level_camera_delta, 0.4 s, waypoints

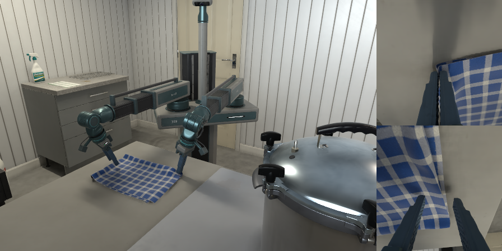R -344 564 1068, 22 92 33, -71 -8 70, 44. L -41 573 991, -24 96 15, -55 -1 -84, 2. Camera 597, 0 35 94, 100 1 0

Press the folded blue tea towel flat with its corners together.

R511500520500500500500 L500500500500500500498
